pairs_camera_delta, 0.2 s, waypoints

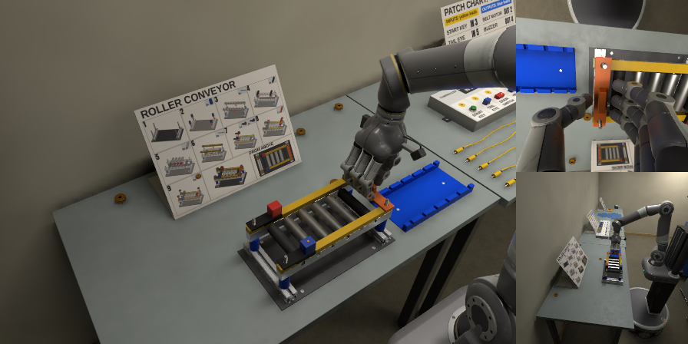R 269 23 991, -6 78 62, -83 31 -46, 31, tips 0 -28 176, 30 26 178, 0 26 179, -30 26 178. Base. Camera 1635, -1 -74 -67

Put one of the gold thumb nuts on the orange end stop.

position x=-2 y=-18 z=-12 rotation rx=-0.3 ry=-0.3 rz=+0.5 grip=+1 thumb thumb_x=+0 thumb_y=-1 thumb_z=+0 index index_x=+0 index_y=+0 index_z=+0 middle middle_x=+0 middle_y=+0 middle_z=+0 ring ring_x=+0 ring_y=+0 ring_z=+0 | base forward=+0 left=+0 turn_left=+0.0
